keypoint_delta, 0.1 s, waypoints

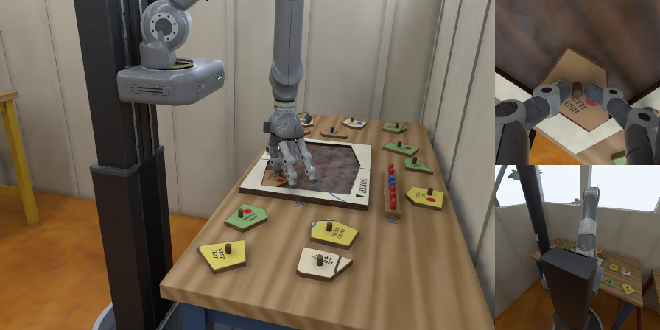R 105 474 1091, 0 100 -3, 51 -2 -86, 16, tips 0 -20 176, 30 108 170, 0 18 178, -30 96 176. Base. Camera 517, 0 39 92, 100 -1 0

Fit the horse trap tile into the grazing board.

R500500500494500509506499490t500494500i500516487m500506500r500527482 B500500500
